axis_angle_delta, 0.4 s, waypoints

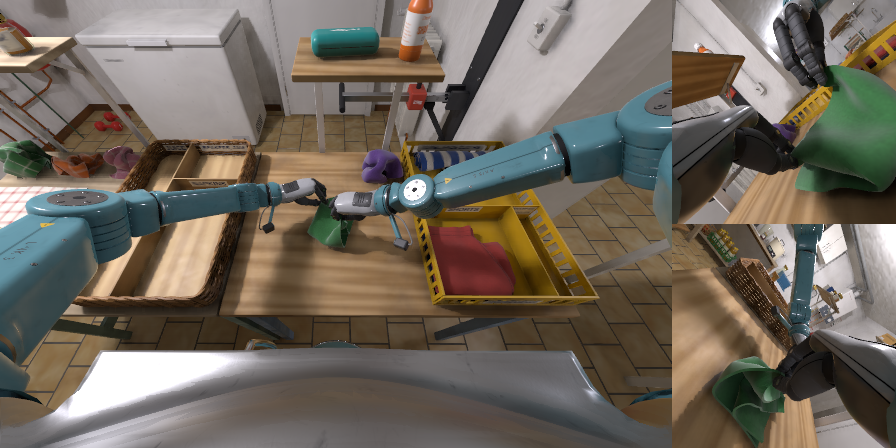R 457 -16 101, 30 22 -93, 18 94 28, 0, tips 15 43 122, 20 55 125, 4 51 123. L 552 41 50, 24 -54 -81, -33 74 -59, 0, tips 15 -37 126, 22 -52 126, 5 -46 124. Base. Head 0 57. Camera 127 0 582, 54 0 -84, 0 -100 0

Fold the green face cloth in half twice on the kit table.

right position: 2.6 -1.3 -1.9; rotation: 0.37 0.63 -0.68 6.1; thumb: 0.2 1.0 -0.4; index: 0.0 -0.8 -0.3; middle: 0.0 0.0 -0.1
left position: 0.1 0.2 -0.1; rotation: 0.25 0.10 0.96 4.3; thumb: 0.2 -1.7 -0.5; index: -0.2 1.2 -0.5; middle: 0.0 0.1 0.0
base: 0.0 0.0 0.0
